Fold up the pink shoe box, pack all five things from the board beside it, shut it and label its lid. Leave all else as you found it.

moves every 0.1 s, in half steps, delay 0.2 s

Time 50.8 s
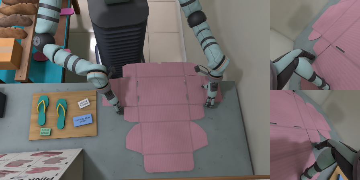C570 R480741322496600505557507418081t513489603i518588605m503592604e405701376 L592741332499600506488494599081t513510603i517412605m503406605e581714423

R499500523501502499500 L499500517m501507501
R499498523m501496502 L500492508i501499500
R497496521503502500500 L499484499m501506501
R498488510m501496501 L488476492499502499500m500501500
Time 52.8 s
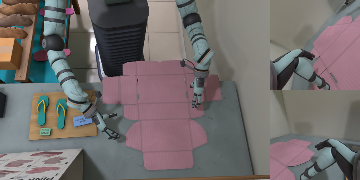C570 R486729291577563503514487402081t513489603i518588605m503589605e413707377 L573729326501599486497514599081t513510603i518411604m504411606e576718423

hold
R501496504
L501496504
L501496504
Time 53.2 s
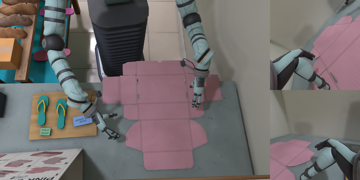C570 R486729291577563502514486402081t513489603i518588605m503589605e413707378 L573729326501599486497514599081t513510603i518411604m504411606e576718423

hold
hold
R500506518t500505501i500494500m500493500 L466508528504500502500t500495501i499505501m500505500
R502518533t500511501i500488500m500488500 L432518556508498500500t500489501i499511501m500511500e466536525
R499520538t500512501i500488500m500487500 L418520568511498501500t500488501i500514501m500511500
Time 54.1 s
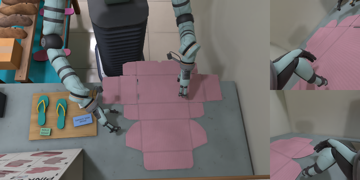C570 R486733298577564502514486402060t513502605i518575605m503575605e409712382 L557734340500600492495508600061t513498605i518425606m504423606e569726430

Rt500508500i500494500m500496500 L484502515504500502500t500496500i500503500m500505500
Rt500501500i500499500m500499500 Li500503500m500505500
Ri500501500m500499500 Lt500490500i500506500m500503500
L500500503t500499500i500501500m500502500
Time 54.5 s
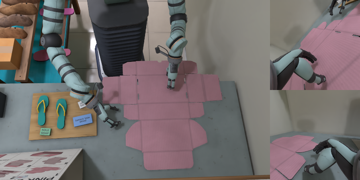C570 R486737303577564503515486402049t513509605i518569605m503571605e408715385 L547737348500600497494503600053t513492605i518428606m504426605e563731434

Rt500499500 L500506503t500496500i500502500m500503500
L500514503t500504500i500499500m500501500
R501498504 L500516503499502499500
L500516503496502498500
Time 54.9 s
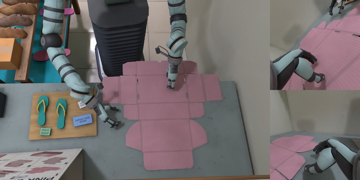C570 R486737303577564503515486402049t513509605i518570605m503570605e408715385 L547738348499600498495502600045t513488605i518431606m504430605e563731435

R500498503 L498508504489500499500
R501500501 L500506506482500500500
L501506507476500500500t500502500
L501508507475500499500
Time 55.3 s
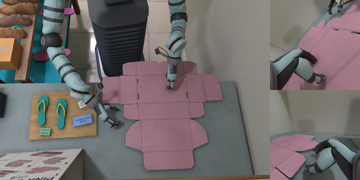C570 R486737303577564503515486402049t513509605i518570605m503570605e408715386 L547740349500600494495506600047t512490605i517430606m503430605e564731437

L500508506475500499500
R500498503 L500508506475500499500i500500499
L501508504475500499500t501502500
R504498502 L501508504477500499500
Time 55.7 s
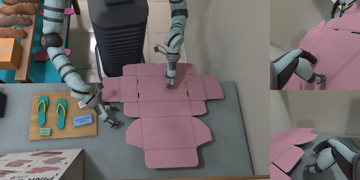C570 R486737303577564503515486402049t513509605i518570605m503570605e408715386 L547740349501596473495527596048t512491604i517431606m504430605e566734449

R518500502 L501508504486500499500
R534500502 L501508501
R541500501
R542500502 Li500500501
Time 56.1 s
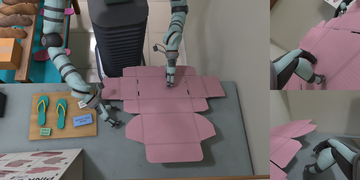C570 R488738303577564503515486402049t513509605i518570605m503570605e409715385 L547740350502592461496539592048t512491604i518431605m504430605e567735454

R542502505
R538502504 L501508499501500501500t501503501
R525498501 L502508496511500501500
L502506493521500500500
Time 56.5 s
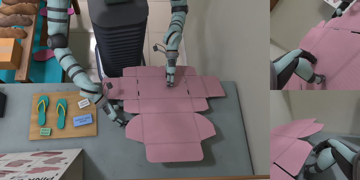C570 R497738304577564503515486402049t513509605i518570605m503570605e416715384 L547740350502592461496539592048t513490604i518430605m504430605e567735454

R501496499 L502506493527498500500
L500506494528498502500t500504500
R500494500 L500506494528500502500m499500501
R501490501 L500506494528500502500i500499500
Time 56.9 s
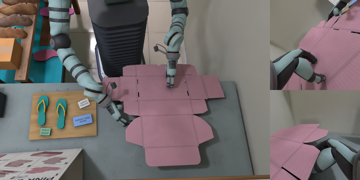C570 R500738304577564503515486402049t513509605i518570605m503570605e418715384 L547740349501597476495524597047t513490605i518431606m504430605e566733445

R504480502500500503500 L502506496527500500500
R508470500498500507500 L500504497527500500500t501504499
R524460503498502515500 Lm500498500
R539454505497504524500 L500502503506500500500
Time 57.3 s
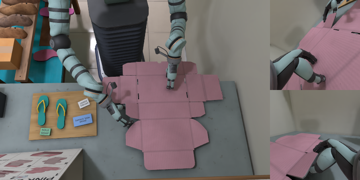C570 R500736304576565503516486402049t512509605i518570605m503570605e418714383 L547740348500600497495503600048t513491605i518430606m503431605e563731435

R551462506495504531500 Lt500499500m501498501
R559474506494506535500t502500500 Lt499497501i500501500
R561490505495506537500
R559504506495506537500t503500500e569460478
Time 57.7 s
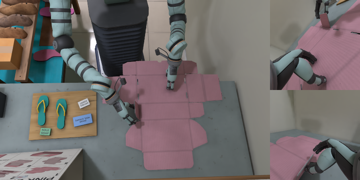C570 R507729304565576500516486402049t511509604i518570605m503570605e424711380 L547740348500600501495499600052t513494604i518429605m503430605e562731434

R556518506495506537500e566454478 Lt500499500
R548526503495506537500 Li500501500
R537532502495504534500
R527532503496504528500
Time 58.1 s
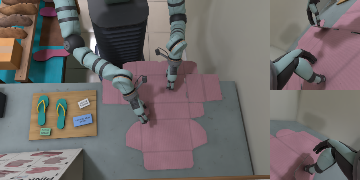C570 R521732305539592493515486402049t513508604i518570605m503570605e443701375 L547740348500600501495499600049t513491605i518430605m503430605e562731434

R511518503496502517500 Li500501500
hold
hold
Rt499500500
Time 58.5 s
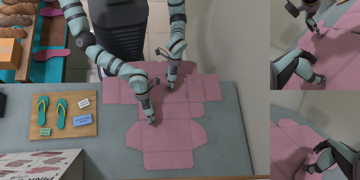C570 R525737305523597490515486402049t514509604i518570605m503570605e451698376 L547740348500600501495499600048t513491605i518430605m504430605e562731434

hold
Rt498500500
R497500500
hold
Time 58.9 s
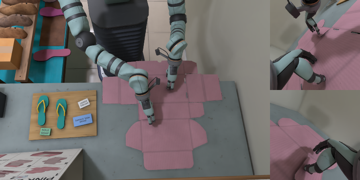C570 R525737305523597490516486402049t514509604i518570605m503570605e451698376 L547740348500600501495499600048t513491605i518430605m504430605e562731434

hold
R482476500502500487500t499503500i500497500m500497500 Lt500503500i500498500m500495501
R463456501503498476500i500498500m500499500 Lt500509500i500491500m500489501
R449456500503496476500t501513499i500492500m500496500 Lt500514500i500483499m500481500
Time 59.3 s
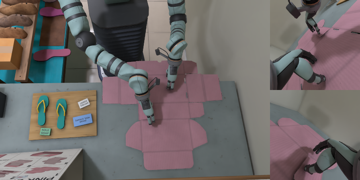C570 R525737305524597490516486402049t513509604i518570605m503570605e451698376 L547740348500600501495499600048t513491605i518430605m504430605e562731434

R441464499504496486500t502523496i500486498m500493499 L499502499501502499500t500517499i500478497m500474499
R441460499501490504500t502525494i500484497m500491498 L501492489500514500500i500487498m500473497
R446454500499480520500t499493501i500504501m500500501e454474479 L500482479499530501500i500496499m500479496
R462462502497468524500i500510502m500503501 L497478479499540501500i500502501m500498499
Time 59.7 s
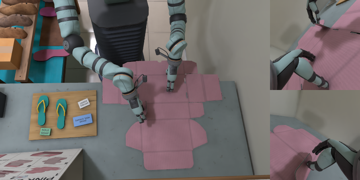C570 R512727305534594493518486403018t514529602i518556604m503563604e434703375 L547740347500600501500499600081t513508604i518409603m504407605e563730433

R480472507493460522500 L495480483499546501500m500508502
R491482511492456521500 L492486485499550501500m500511502
R499488511491452516500 L490490485500552500500
R502492511491452514500 L487494485500554500500
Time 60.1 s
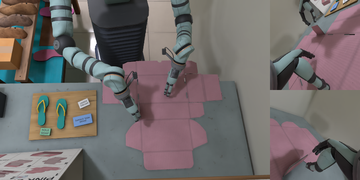C570 R506722305521598496542487410038t512515605i518565606m503565605e429698371 L546737343500600500529500596081t512511603i518410604m504406604e568726429

R502494511491452514500 L487496485500554500500
R505494512491452514500 L487496485499554501500
R506496513491450514500 L487496485499554501500e492474458
R505496514489450512500 L487496488500554500500e487472455
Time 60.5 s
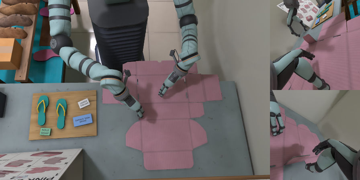C570 R507721307510599494576488436040t512514605i518566606m503566605e427693369 L543736339500600500569500573081t512511603i518411604m504410605e573718421

R505496514489452512500 L487496488500552500500
R505496514491452514500 L488498487500548500500
R506496513491450514500 L491502490500542500500
R506496513491450514500 L493510495500530500500
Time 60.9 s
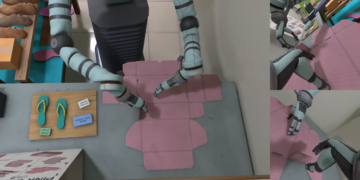C570 R508721310504599489595493470040t512514605i518566606m503566605e430690368 L541736335500600500592500540081t512511603i518411604m504410605e570712412

R506496513491454511500 L495518497500516500500
R502496509495472507500 L497522500500506500500
R500496506 L499522501
R498496504499500501500 L500514503
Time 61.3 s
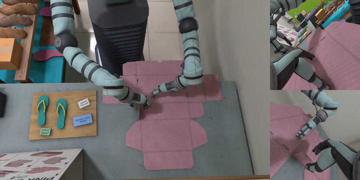C570 R509721311500599483600500501040t512514605i518566606m503566605e435687367 L540741334499600500597501525081t512511603i518411604m504410605e568710408

Lm499500501
Lm500501502
hold
Lt501499500
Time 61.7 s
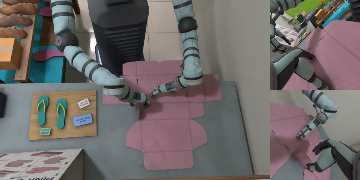C570 R509720312500598483600500501040t512514605i518566606m503566605e435687367 L540741334498600499597502526081t512511603i518411604m503410604e568710409

Lm500501502
hold
Lm499501502
Lt501499500m499501502
hold
Lt501498501m499501502
Lt501496501m499501502
Lt501495502
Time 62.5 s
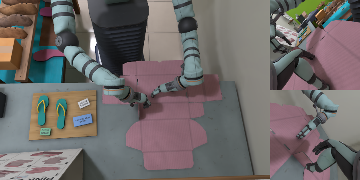C570 R509720312500598483600500501040t512514605i518566606m503566605e435687367 L540741334497600499597503525081t513510603i518411604m504410605e568710409

Lm499501502
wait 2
R501516499t500504500i500497500m500497500 Lt501496500
R503536497t501505500m500499500
R503540497t501512498i500493499m500497499 Lm499502501
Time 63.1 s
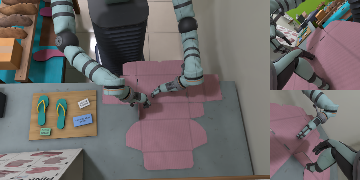C570 R509721312500598483600500501039t512514605i518565606m503566605e435687367 L540741334497600499597503525081t513509604i518411604m504410606e568710409

R503536497t500501500i500499500m500499500
R499522499t500506499i500495499m500497500
Rt500496500i500501500 Lt501499500
Rt500497500 Lm499502501
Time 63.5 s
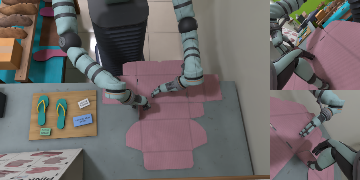C570 R510729311500599483600500501028t513522604i517560605m503563605e437690368 L540741334497600499597503525081t513507603i518411604m504410606e568710409

hold
hold
R500498500
hold
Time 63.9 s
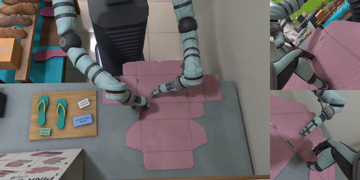C570 R510730311500598483600500501030t513518604i518561605m503561605e437690369 L540741334497600499597503525081t514508603i518411604m504410605e568710408

Lt500498500
Rt500503500i500497500m500497500 Lm499502500
Rt500504500i500496500m500496500
Ri500496500m500496500
Rt500503500i500496500m500496500 Lm499502501
Rt500503500i500496500m500496500 Lm499502502
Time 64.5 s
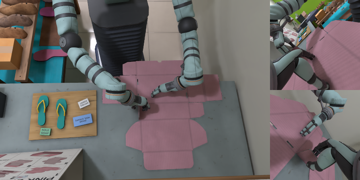C570 R510730311500598483600500501026t513520604i517559605m503559605e437690369 L540741334498600499597502525081t513508603i518411604m504410605e568710408

Rt500503500i500496500m500496500
Rt500503500i500496500m500496500
Rt500503500i500496500m500496500 Lm499503502
Rt500503500i500495500m500496500
